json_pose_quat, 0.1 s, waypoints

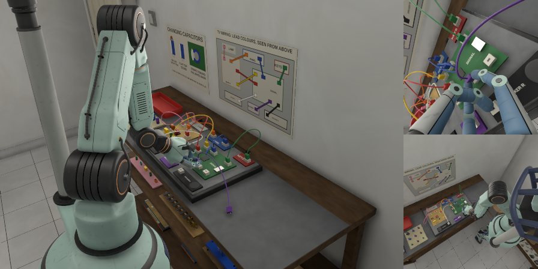R 373 234 76, 72 2 -69, -69 -1 -72, 21, tips 0 28 102, 13 2 147, -14 2 147. Base. Camera -115 -675 758, 43 76 -49, 84 -53 -8
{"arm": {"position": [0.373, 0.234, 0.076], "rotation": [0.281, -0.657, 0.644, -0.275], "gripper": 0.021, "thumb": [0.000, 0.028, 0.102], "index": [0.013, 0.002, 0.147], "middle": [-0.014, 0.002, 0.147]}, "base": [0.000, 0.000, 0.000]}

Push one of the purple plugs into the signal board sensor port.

{"arm": {"position": [0.375, 0.235, 0.073], "gripper": 0.007, "index": [-0.002, 0.000, 0.140], "middle": [0.001, -0.001, 0.140]}}
